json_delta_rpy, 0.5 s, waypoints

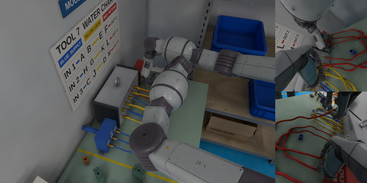R 758 -421 35, 8 -20 -98, -12 97 -21, 1, tips 26 42 133, 29 71 135, 9 55 79. L 660 -278 147, 23 39 -89, -87 50 0, 0, tips 26 -43 133, 28 -71 135, 9 -56 79. Base. Camera 299 428 961, 37 -58 -73, -85 -53 0

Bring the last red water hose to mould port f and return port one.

{"right": {"position": {"x": 6.5, "y": 1.2, "z": 3.1}, "thumb": {"thumb_x": 1.8, "thumb_y": 12.8, "thumb_z": -5.9}, "index": {"index_x": 0.5, "index_y": -13.7, "index_z": -7.7}, "middle": {"middle_x": 0.0, "middle_y": 0.0, "middle_z": -0.1}}, "left": {"position": {"x": 0.0, "y": -0.1, "z": 0.1}, "thumb": {"thumb_x": 2.4, "thumb_y": -13.7, "thumb_z": -6.0}, "index": {"index_x": 1.6, "index_y": 13.1, "index_z": -8.0}, "middle": {"middle_x": 0.0, "middle_y": 0.0, "middle_z": -0.1}}}
